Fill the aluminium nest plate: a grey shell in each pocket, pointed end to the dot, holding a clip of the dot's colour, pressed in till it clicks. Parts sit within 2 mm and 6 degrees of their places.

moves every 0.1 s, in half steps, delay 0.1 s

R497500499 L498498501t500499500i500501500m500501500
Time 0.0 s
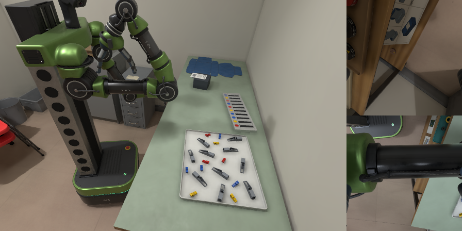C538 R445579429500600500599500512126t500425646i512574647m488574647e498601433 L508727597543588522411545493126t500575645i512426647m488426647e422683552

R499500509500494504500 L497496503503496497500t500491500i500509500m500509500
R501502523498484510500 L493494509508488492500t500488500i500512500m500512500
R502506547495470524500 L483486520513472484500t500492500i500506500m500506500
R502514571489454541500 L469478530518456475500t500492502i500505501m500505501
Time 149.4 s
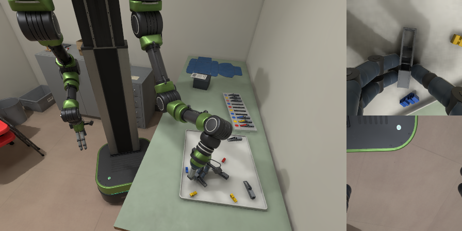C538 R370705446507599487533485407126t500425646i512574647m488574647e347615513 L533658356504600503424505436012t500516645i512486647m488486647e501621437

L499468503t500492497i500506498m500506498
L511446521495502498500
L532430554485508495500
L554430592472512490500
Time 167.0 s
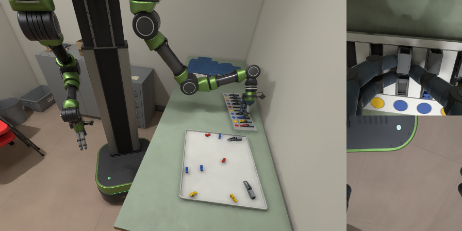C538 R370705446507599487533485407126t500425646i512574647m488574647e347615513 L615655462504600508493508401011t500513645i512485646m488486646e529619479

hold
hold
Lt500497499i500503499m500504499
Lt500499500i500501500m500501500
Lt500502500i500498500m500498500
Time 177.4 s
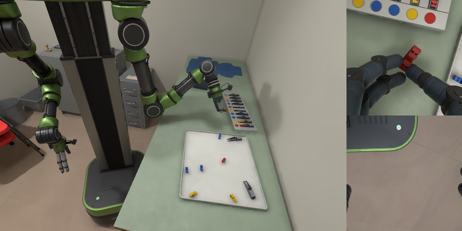C538 R361705407507599487533485407126t500425646i512574647m488574647e338615474 L572638446543590510505509401000t500510645i512490647m488496645e480636446

L524496536585552464500
L520496533589554473500
L521498530591554485500
L521498530594554495500
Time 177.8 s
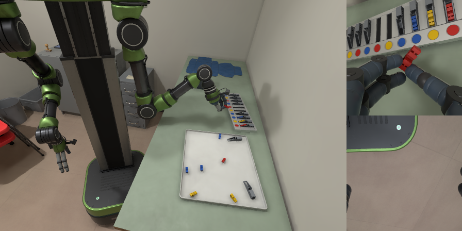C538 R361705407507599487533485407126t500425646i512574647m488574647e338615474 L577637453566567532483556419000t500510645i512490647m488496645e473637444

L521500528593554504500
L520500531592554513500
L522500532589554521500
L524498536588554528500
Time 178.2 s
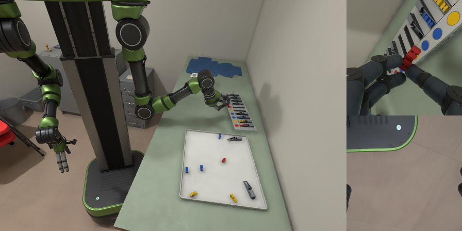C538 R361705407507599487533485407126t500425646i512574647m488574647e338615474 L581636459577549541462587468000t500510645i512490647m488496645e470638443

L527498538583554537500i500507497m500501500
L530498546580554544500
L539498555572556552500
L549500568562558559500
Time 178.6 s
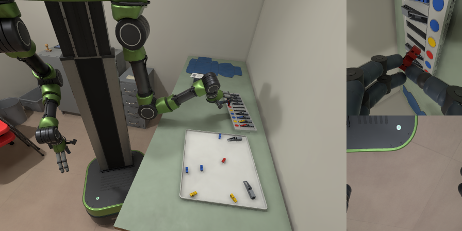C538 R361705407507599487533485407126t500425646i512574647m488574647e338615474 L586636466580547538443578525000t500510645i512490647m488496645e475637443

L559502582544560564500
L567506596524562566500
L572512604505566559500
L572518608495572545500
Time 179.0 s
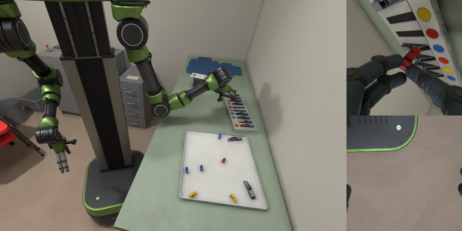C538 R361705407507599487533485407126t500425646i512574647m488574647e338615474 L597637479570567523437545563000t500510645i512490647m488496645e490634445

L565528603491574525500
L556538591492572508500
L542542569497558497500
L525542544499534494500
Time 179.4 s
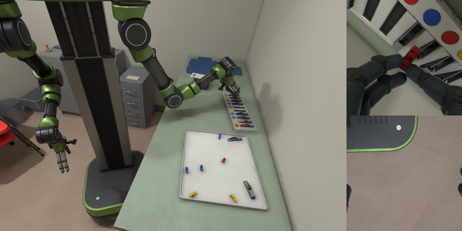C538 R361705407507599486533485407126t500425646i512574647m488574647e338615474 L608643496562578492461540583000t500510645i512490647m488497645e505627457

L512532519
L504520505
hold
L499502498499500498500
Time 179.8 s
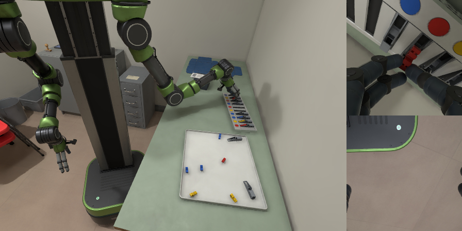C538 R361705407507599487533485407126t500425646i512574647m488574647e338615474 L610648500563577486471540587000t500510645i512490647m488497645e505626461

hold
hold
L494506502488506498500
L492514506477512497500
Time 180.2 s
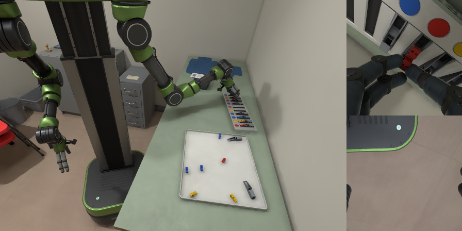C538 R361705407507599486533485407126t500425646i512574647m488574647e338615474 L610649500563576485471541586000t500510645i512490647m488497645e505627461

L492516508475514498500
L495512504
L499508503491504499500
L499504503497502499500
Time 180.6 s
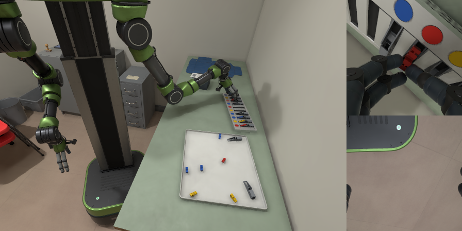C538 R361705407507599486533485407126t500425646i512574647m488574647e338615474 L610651500563573472477551583000t500510645i512490647m488497645e505626464

L499502503502498499500
L497500503508496499500
L497500497518490501500
L497500493526486504500
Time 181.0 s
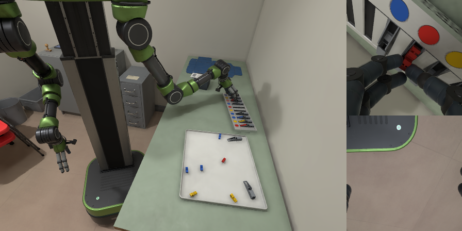C538 R361705407507599486533485407126t500425646i512574647m488574647e338615474 L610652501563573474476550583000t500510645i512490647m488497645e505626464

L502500488528486514500t500497499
L506500489525488528500t500499500i500505498m500498501
L509502492517494541500
L511500495510496544500
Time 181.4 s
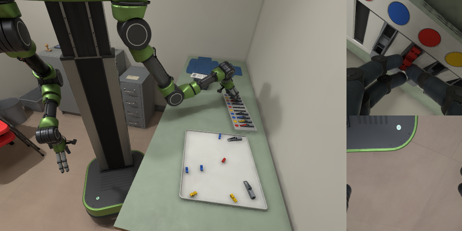C538 R361705407507599487533485407126t500425646i512574647m488574647e338615474 L610653500556582490466534587000t500510645i512490647m488496645e506626460

L506500499503498533500i500504498
hold
hold
hold
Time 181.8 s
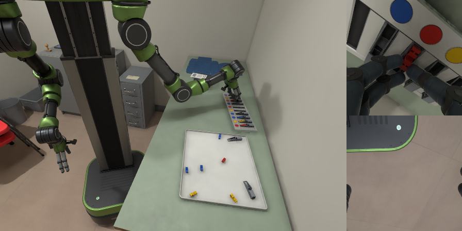C538 R361705407507599487533485407126t500425646i512574647m488574647e338615474 L611653500541591492459526588001t500511645i512490646m488495646e516620461

hold
L499498498
hold
hold
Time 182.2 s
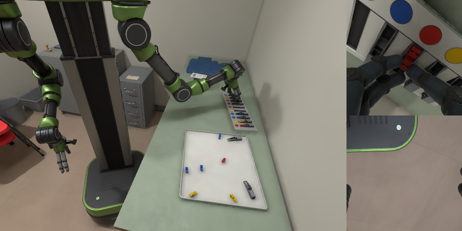C538 R361705407507599487533485407126t500425646i512574647m488574647e338615474 L611653500541591492459526588001t500511645i512490646m488495646e516620461

hold
L499498498
hold
hold
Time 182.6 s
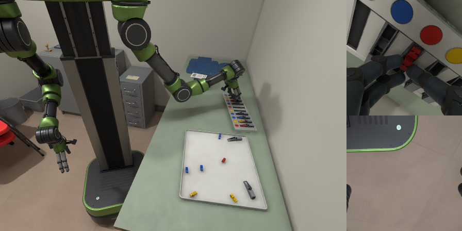C538 R361705407507599487533485407126t500425646i512574647m488574647e338615474 L611653500541591492459526588001t500511645i512490646m488495646e516620461

Lt500499500i500502500
Lt500499500i500500501
Lt500502500i500498500m500498500
Lt500503500i500497499m500497500
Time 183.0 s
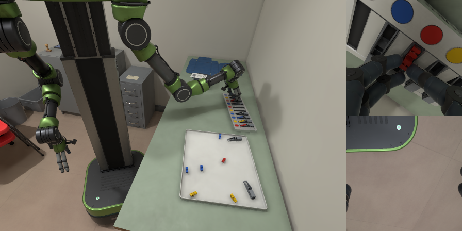C538 R361705407507599487533485407126t500425646i512574647m488574647e338615474 L611653500541591492459526588002t500511646i512489647m488495646e516620461

Lt500504500i500496499m500495500
Lt500504500i500496500
Li500498501m500493501
L497498499i500499500
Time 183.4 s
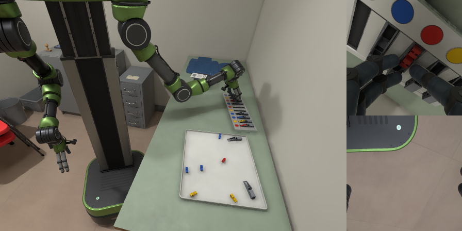C538 R361705407507599487533485407126t500425646i512574647m488574647e338615474 L611653500541591492459526588011t500515646i512485646m488490646e516620461

L497492499503506501500
L495484498506512504500m500498500
L493480499511524506500
L491482499517534508500m500499500
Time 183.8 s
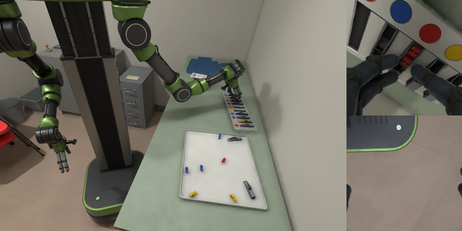C538 R361705407507599487533485407126t500425646i512574647m488574647e338615474 L611652500539592493463523590014t500516646i512485646m488486647e516620461

L488490498520542511500
L488492498523546512500
L488494498524546511500
L487496499524546511500
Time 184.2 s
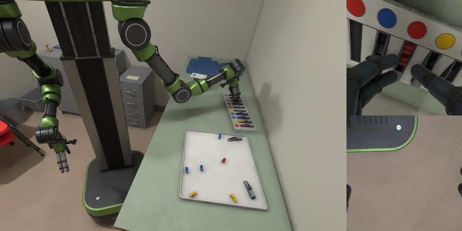C538 R361705407507599487533485407126t500425646i512574647m488574647e338615474 L609650500532595495485511598014t500516646i512485646m488485647e516621460

L488496498519538509500
L493496499511524506500
hold
hold
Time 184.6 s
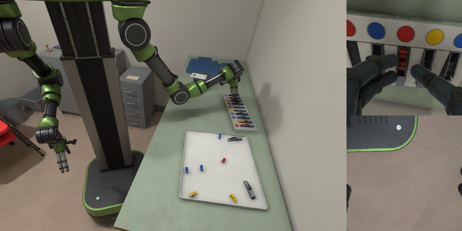C538 R361705407507599487533485407126t500425646i512574647m488574647e338615474 L607650500526597498504500600015t500516646i512485646m488485647e514622459

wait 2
L498500501t500495500i500504500m500505500
L496502502501500497500
L496508502t500495500i500504500m500505500
L497514499t500495500i500505500m500505500
